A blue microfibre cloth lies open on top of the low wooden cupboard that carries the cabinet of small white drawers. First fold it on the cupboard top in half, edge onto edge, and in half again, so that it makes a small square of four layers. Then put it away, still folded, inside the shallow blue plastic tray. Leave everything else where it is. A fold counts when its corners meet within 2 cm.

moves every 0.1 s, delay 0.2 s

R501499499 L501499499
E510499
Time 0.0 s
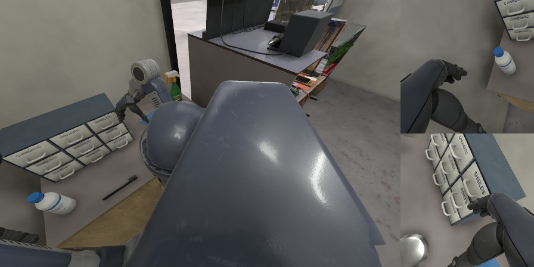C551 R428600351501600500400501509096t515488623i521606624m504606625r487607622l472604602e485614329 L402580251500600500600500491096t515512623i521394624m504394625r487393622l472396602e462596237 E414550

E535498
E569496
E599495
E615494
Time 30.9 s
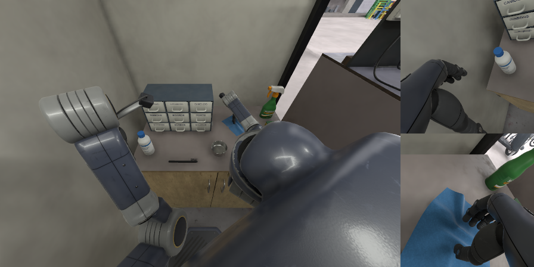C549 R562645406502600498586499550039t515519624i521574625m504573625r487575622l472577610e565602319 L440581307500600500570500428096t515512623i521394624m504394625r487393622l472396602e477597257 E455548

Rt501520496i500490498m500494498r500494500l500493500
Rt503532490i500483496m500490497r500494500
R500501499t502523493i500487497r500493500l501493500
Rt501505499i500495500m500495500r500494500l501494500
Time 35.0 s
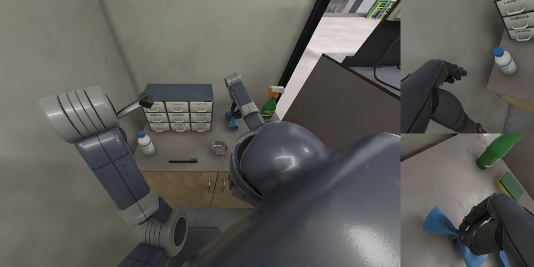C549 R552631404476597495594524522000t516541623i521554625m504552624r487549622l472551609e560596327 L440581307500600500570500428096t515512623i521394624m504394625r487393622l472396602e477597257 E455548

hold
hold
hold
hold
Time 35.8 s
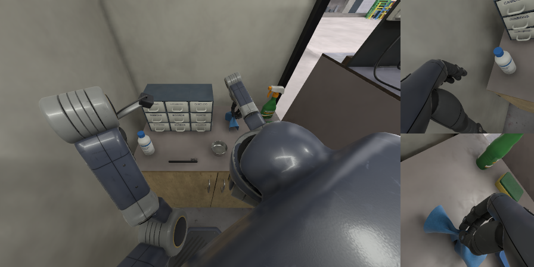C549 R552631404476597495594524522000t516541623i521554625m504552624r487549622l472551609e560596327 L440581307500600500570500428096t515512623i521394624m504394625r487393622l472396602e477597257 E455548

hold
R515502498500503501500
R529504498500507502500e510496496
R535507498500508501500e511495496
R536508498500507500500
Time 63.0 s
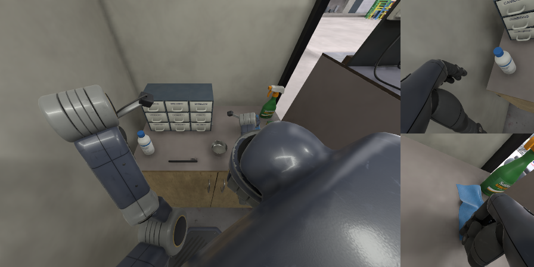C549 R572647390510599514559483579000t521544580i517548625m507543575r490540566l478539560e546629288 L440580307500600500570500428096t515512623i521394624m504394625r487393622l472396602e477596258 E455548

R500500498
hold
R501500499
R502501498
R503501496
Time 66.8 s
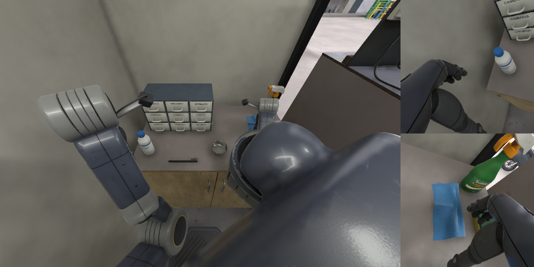C549 R583630382502600503560496580094t516492624i520602625m504601626r488594623l472588609e555623295 L440580307500600500570500428096t515512623i521394624m504394625r487393622l472396602e477596258 E455548

Rl500504498
hold
hold
Rl500501499
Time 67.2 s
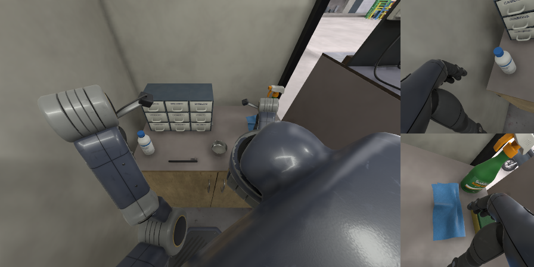C549 R583630382502600503560496580096t515488623i521605625m504606625r488607621l472604603e555623295 L440580307500600500570500428096t515512623i521394624m504394625r487393622l472396602e477596258 E455548

R499499500501502500500t500511501i500494501m500494500r500494500l500496502
R497499506503508499500t500517501i500488501m500488500r500487500l501490505
R494500510504514497500i500489500m500488500r500488500l500489505
R494500511505517496500t499513500i500493499m500488500r500488500l500488503e496499507
R496501509505517497500t499507500i500493499m500488500r500488500l500489502
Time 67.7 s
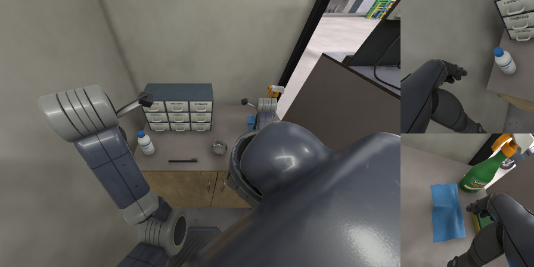C549 R582630384503600505564495576087t516497624i521598627m504600625r488601621l472597606e554624296 L440580307500600500570500428096t515512623i521394624m504394625r487393622l472396602e477596258 E455548

R498502507505517497500t500508500i500489500m500488500r500488500l500495500
R498503505504517496500t500508500i500497500m500499500r500496500l500501500
R498503503504517495500t500501500i500499500m500499500r500499500l500499500
R499504501504517495500t500502500i500498500m500499500r500498500
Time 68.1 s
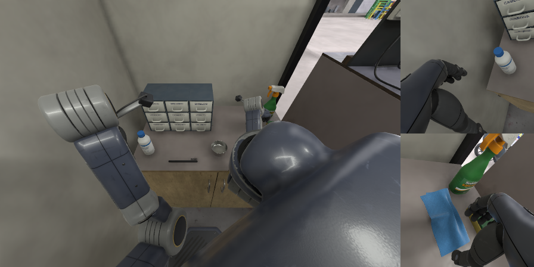C549 R581631389511599510583485554058t515511624i521584626m504583625r488583621l472584609e551623300 L440580307500600500570500428096t515512623i521394624m504394625r487393622l472396602e477596258 E455548

R501508500503517495500t501515498i500489499m500493499
R504513498502517495500t500501500i500496500m500496500
R506518496502517495500
R506518496502515496500
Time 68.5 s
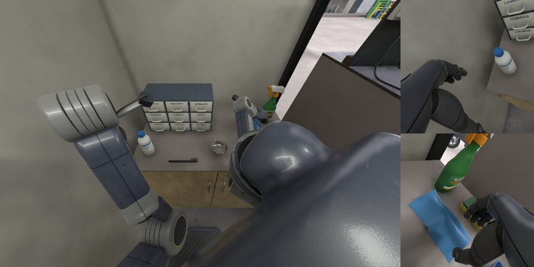C549 R581635390522597511593476529045t515520624i521578625m504581625r488582621l473583609e549622303 L440580307500600500570500428096t515512623i521394624m504394625r487393622l472396602e477596258 E455548

R503510497501508498500i500501500
R501502498
hold
R500499498500500500500
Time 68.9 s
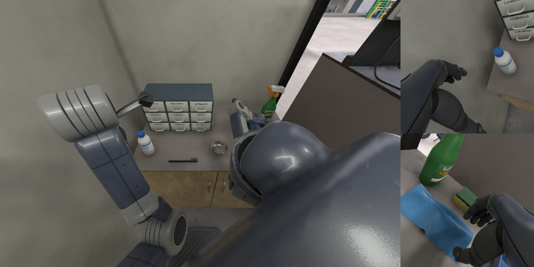C549 R584641389528596509595471513052t515514624i521580625m504580625r488581621l473583609e547622304 L440580307500600500570500428096t515512623i521394624m504394625r487393622l472396602e477596258 E455548

Rt500506500i500494500m500494500r500494500l500495500
Rt500512500i500488500m500488500r500488500l500489500
Rt500512500i500488500m500488500r500488500l500489500
Rt500510500i500488500m500489500r500488500l500489500
Rt500503500i500494500m500495500r500495500l500495500
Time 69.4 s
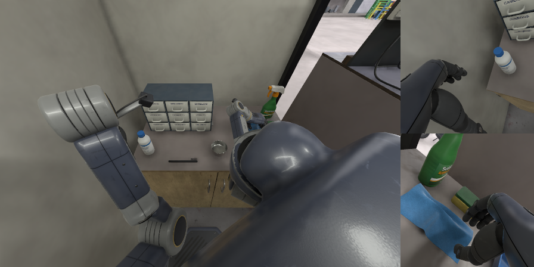C549 R584641388528596509595471512036t515521624i521572626m504572625r488573622l472575609e547622304 L440580307500600500570500428096t515512623i521394624m504394625r487393622l472396602e477596258 E455548

Rt500503500i500496500m500496500r500496500l500495500
Rt500503500
Rt500504499i500496499
Rt500501500i500499500
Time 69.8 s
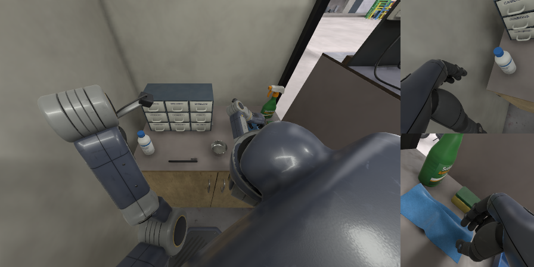C549 R584641388528596509595471512022t515527624i521564626m504564625r488565622l472567609e547622304 L440580307500600500570500428096t515512623i521394624m504394625r487393622l472396602e477596258 E455548

Rt500501500
R499500498500500501500i500502500
R494502497500500504500i500501500
R490504497500500505500
R492505498500501504500
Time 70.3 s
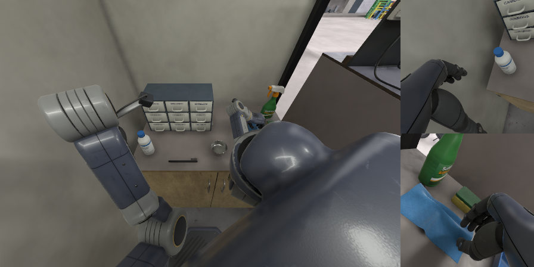C549 R583641388528596508595471512018t515530624i521563625m504563625r488564622l472566609e547622304 L440580307500600500570500428096t515512623i521394624m504394625r487393622l472396602e477596258 E455548

R496506498500501503500
R499508498e503500498
R500508498
R501504498
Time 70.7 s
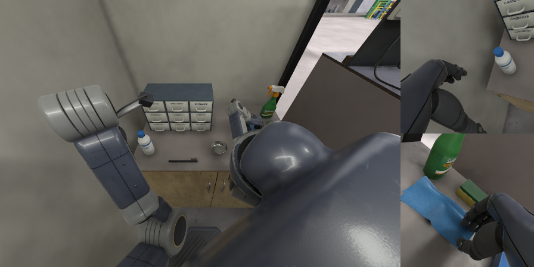C549 R580644388522597508597478512018t515530624i521563625m504563625r488564622l472566609e547623304 L440580307500600500570500428096t515512623i521394624m504394625r487393622l472396602e477596258 E455548

hold
R500500499
hold
hold
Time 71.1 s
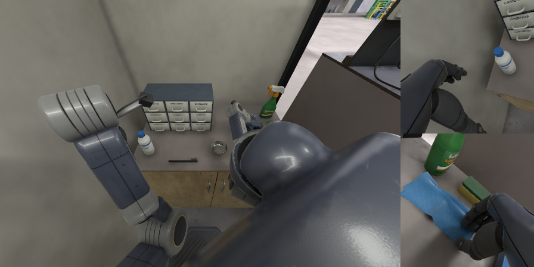C549 R580646388521597508597478512018t515531624i521563625m504563625r488564622l472566609e547623304 L440580307500600500570500428096t515512623i521394624m504394625r487393622l472396602e477596258 E455548

R500500499
hold
Rt500499501
R501500499
R503500500
R505500500
R506500500t500499500
R506500501
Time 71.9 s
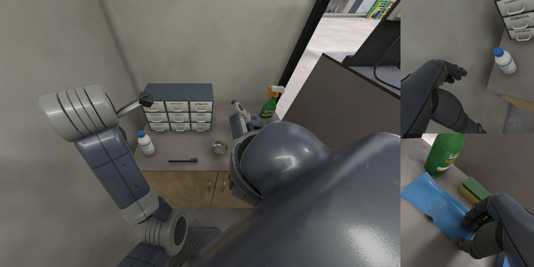C549 R581646388521597508597478512018t515531625i521563625m504563625r488564622l472566609e547623304 L440580307500600500570500428096t515512623i521394624m504394625r487393622l472396602e477596258 E455548

R506500500t500499500
R506500500500500501500t500496500i500502500m500502500r500502500l500503500
R505500500500500504500
R505500499499500506500t500493500i500505500m500505500r500505500l500505500
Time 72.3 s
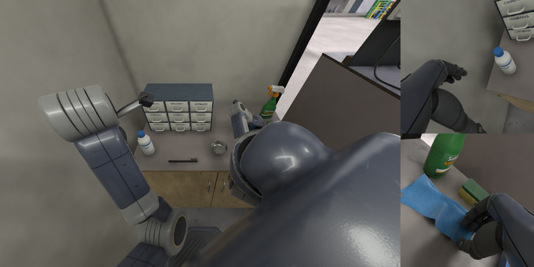C549 R583646389521597508597478512018t515530625i521563625m504563625r488564622l472566609e548622304 L440580307500600500570500428096t515512623i521394624m504394625r487393622l472396602e477596258 E455548

R505500499499500506500t500494500
R505500500500500506500t500492500i500505500m500505500r500505500l500504500
R504501499500500505500t500493500l500503500
R503501499499500504500t501492499i500505500m500505500r500505500l500505500
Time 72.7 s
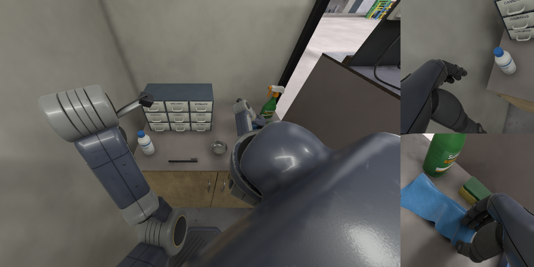C549 R585646389511599507599488512030t515524624i521569625m504569625r488570622l472571609e549621306 L440580307500600500570500428096t515512623i521394624m504394625r487393622l472396602e477596258 E455548

R503501499499500504500t500493499
R504500500500500503500t500491500i500505500m500505500r500505500l500505500
R503499500500500502500
R503499499t500492500i500505500m500505500r500504500l500505500
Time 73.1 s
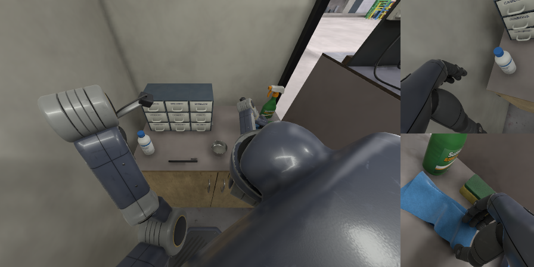C549 R586646389506600506599493512041t515517623i521573625m504573625r488574622l472576609e550620307 L440580307500600500570500428096t515512623i521394624m504394625r487393622l472396602e477596258 E455548

R503500499t500495500
R503500499t500494500i500505500m500505500r500505500l500505500
R503500499500500501500
R503501499t500495500i500505500m500505500r500505500l501505500
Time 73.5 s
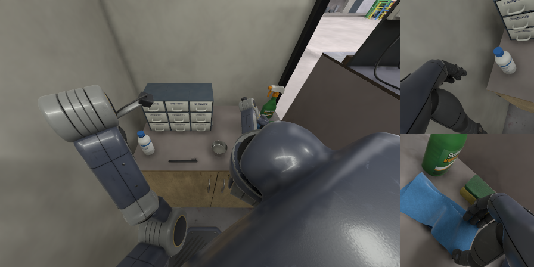C549 R588646390505600506599495512053t515510624i521578625m504579625r488578622l472581610e550620307 L440580307500600500570500428096t515512623i521394624m504394625r487393622l472396602e477596258 E455548

R503501499
R503500499t500495500i500505500m500505500r500505500l500504500
R503500499
R503501499500500500500t500498501
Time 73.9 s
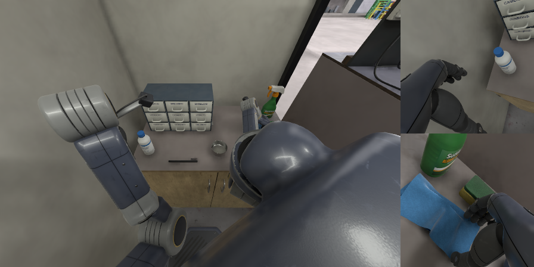C549 R589647390503600506599496512063t515505624i521583625m504584625r488584622l473587610e551619307 L440580307500600500570500428096t515512623i521394624m504394625r487393622l472396602e477596258 E455548

Rt500500501
R500500499l500501500
Rt500508500i500498500m500498500r500494500l500494500
Rt500516500i500493500m500496500
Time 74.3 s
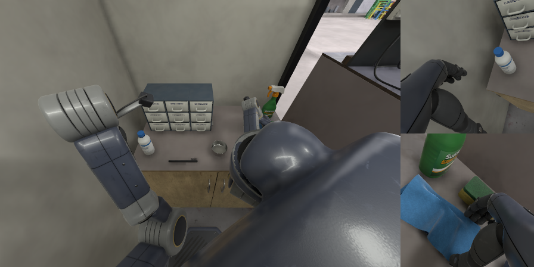C549 R590647390503600506599497512069t516502625i521586625m504586625r488587622l472589609e551619308 L440580307500600500570500428096t515512623i521394624m504394625r487393622l472396602e477596258 E455548

Rt501526498i499489499m500494499
Rt501524497i499488499m500493499r500497500l500498499
Rt500513498m500493499r500493500l500494500
Rt499502500i500495500m500493500r500490500l500491500
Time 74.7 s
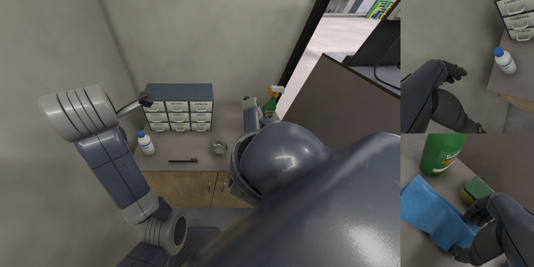C549 R590647390503600506599497512045t516520624i521578625m504582625r488581622l472583609e552619308 L440580307500600500570500428096t515512623i521394624m504394625r487393622l472396602e477596258 E455548

Ri500497500m500494500r500490500l500491500
Rt499497501r500493500l500493500
Rm500497500r500495500l500495500
Rt500497501m500498501
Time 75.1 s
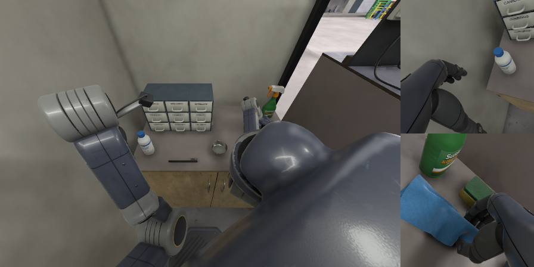C549 R590647390503600506599496512030t516527623i520571625m504573624r488571622l472573609e551619308 L440580307500600500570500428096t515512623i521394624m504394625r487393622l472396602e477596258 E455548

Rt500497501r500498500l501498500
Rm500499501r500498500l501498500
Ri501499501m500498500
Rr500498500l500498500
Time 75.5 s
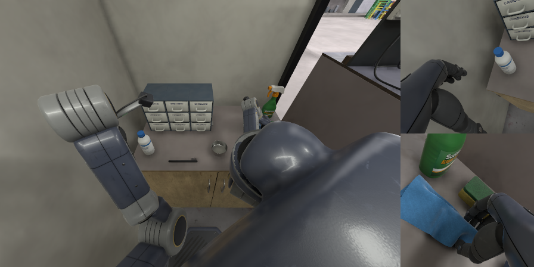C549 R590647390503600506599496512030t515526624i521570625m504571625r488566622l473568609e551619308 L440580307500600500570500428096t515512623i521394624m504394625r487393622l472396602e477596258 E455548

hold
Ri500498500m500499500r500498500l500498500
R500499499m500499500
Rt500496501i500502500m500502500r499503500l500502501
Rt500489501i500510501m500510501r499513501l499512502
Rt500482500i500518500m500517500r500521500l499521500
Rt500483500i500516500m500516500r501516500l499520498
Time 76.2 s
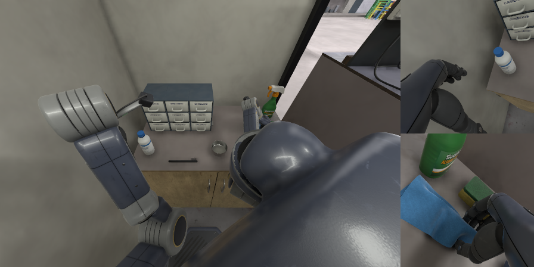C549 R590647390503600506599496512029t515525624i521569625m504569625r488564622l473566610e551619308 L440580307500600500570500428096t515512623i521394624m504394625r487393622l472396602e477596258 E455548

Rt499485499i500510499r500513499l501512498
Rt499490500l501505499
hold
Rt500496500
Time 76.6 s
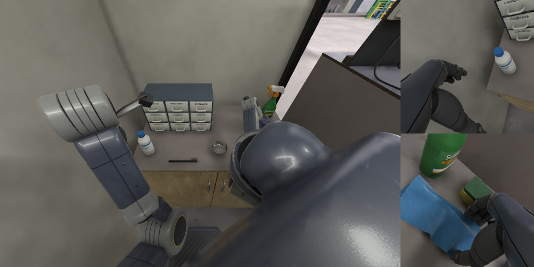C549 R590646390503600506599496512065t515507624i521587626m504587626r488584622l471589609e551619308 L440580307500600500570500428096t515512623i521394624m504394625r487393622l472396602e477596258 E455548

R500495498500499500500
R499488498500498500500t501505500i500497500m500499499r500494500l500494500
R498483497500494500500t501513500i500494500m500497499
R496481495499490500500t501518500i499492500m500496499
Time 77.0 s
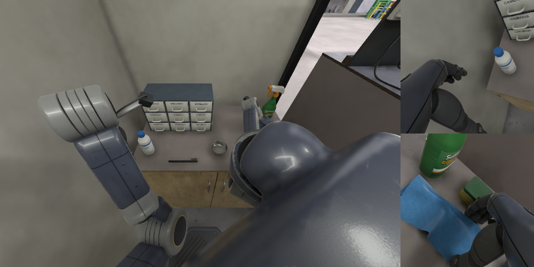C549 R590646390503600505599496513072t515501624i521588625m504588625r487588621l472590609e551619308 L440580307500600500570500428096t515512623i521394624m504394625r487393622l472396602e477596258 E455548

R495483494497486501500t499500500i500503500m500502500r500505500l500506499
R494485494496484501500t499500500i500498500m500499501r500498500l500504500
R494487494497483501500t499506500i500490500m500491501r500489500l500488500
R494488494498482500500t500511500i500488500m500488500r500488500l500486500
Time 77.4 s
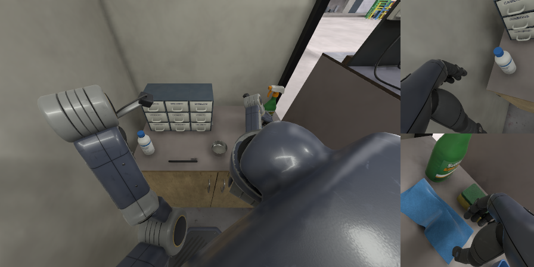C549 R588638388501600503595498530058t515512624i521584625m504586625r487585622l472588609e553619306 L440580307500600500570500428096t515512623i521394624m504394625r487393622l472396602e477596258 E455548

R494489494499482500500t500511500i500489500m500488500r500489500l500489500
R495490494500483500500t500503500m500495500l500496500
R495491494501483500500t500503500m500495500l500497500
R495492494500482500500t500500499m500499500e505502490
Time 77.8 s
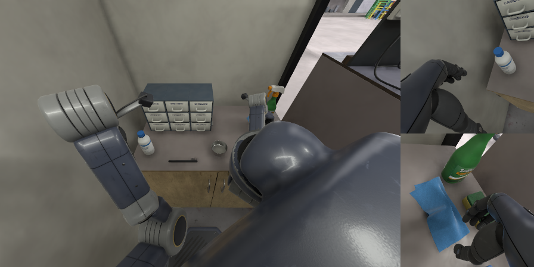C549 R585634386501600500585499552039t515520625i521572625m504575625r487573622l472575609e553621303 L440580307500600500570500428096t515512623i521394624m504394625r487393622l472396602e477596258 E455548

R496494494500482500500t501508498i500495499m500497499e506501491
R496495495500483500500t500501500i500499500m501500500
R497497496500488500500t501508499i500496499m500498499
Rt500497501i500503500m500500501
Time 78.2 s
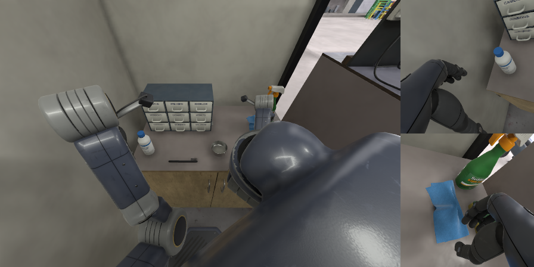C549 R583631384501600500568499573032t515523624i521568625m504571625r487570622l472572609e555622299 L440581307500600500570500428096t515512623i521394624m504394625r487393622l472396602e477596258 E455548

Rt500499500m500499500
Rt499497501
Rm500499500
R500500501500505502500
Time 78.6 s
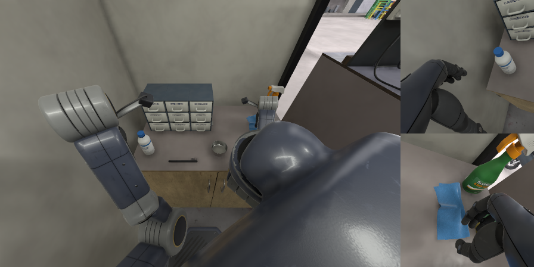C549 R582630383501600500560499580029t515525624i521568625m504570625r487570622l472572609e555622297 L440581307500600500570500428096t515512623i521394624m504394625r487393622l472396602e477596258 E455548

R500500503500512503500
R500501505500516503500
R501501505500517503500
R501502505500518503500
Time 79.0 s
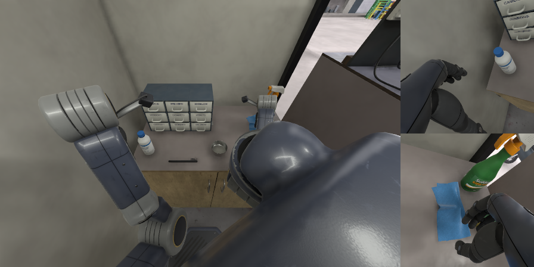C549 R582631384499600500567501574030t515524624i521570625m504569625r487570622l472572609e555622299 L440581307500600500570500428096t515512623i521394624m504394625r487393622l472396602e477596258 E455548

R501502505500518503500
R500502505501517503500
R500504504501517503500
R501504504501517503500
